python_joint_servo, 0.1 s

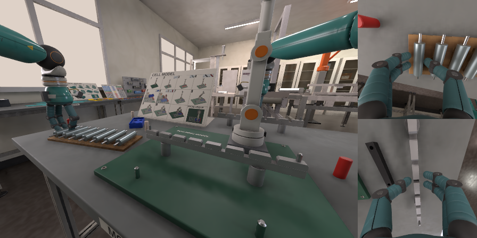R joints 101 56 -69 49 87 -87 46, 673 -341 46, 5 -3 -100, 86 -50 6, 24, tips 0 -21 145, 12 20 147, -12 20 147. L joints 104 69 -88 63 -78 78 -91, 619 396 18, 0 1 -100, -28 -96 -1, 26, tips 0 22 146, 12 -21 147, -12 -21 147. Torso joints 399. Base. Head -2 15. Camera 191 -3 163, 97 -3 -26, -3 -100 0
right.servo_j([1.771, 0.973, -1.202, 0.861, 1.517, -1.524, 0.807])
right.gripper.move(0.024)
right.move_thumb(0.000, -0.021, 0.145)
right.move_index(0.012, 0.020, 0.147)
right.move_middle(-0.012, 0.020, 0.147)
left.servo_j([1.812, 1.202, -1.529, 1.092, -1.364, 1.362, -1.584])
left.gripper.move(0.026)
left.move_thumb(0.000, 0.022, 0.146)
left.move_index(0.012, -0.021, 0.147)
left.move_middle(-0.012, -0.021, 0.147)
torso.move(0.399)
base.move(0.000, 0.000, 0.000)
head.move(-0.032, 0.260)

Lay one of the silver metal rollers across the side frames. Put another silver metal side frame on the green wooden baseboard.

right.servo_j([1.761, 0.967, -1.204, 0.861, 1.509, -1.515, 0.810])
right.gripper.move(0.015)
right.move_thumb(0.000, -0.017, 0.146)
right.move_index(0.012, 0.015, 0.147)
right.move_middle(-0.012, 0.015, 0.147)
left.servo_j([1.802, 1.196, -1.529, 1.083, -1.366, 1.352, -1.588])
left.gripper.move(0.015)
left.move_thumb(0.000, 0.013, 0.143)
left.move_index(0.012, -0.014, 0.145)
left.move_middle(-0.012, -0.014, 0.145)
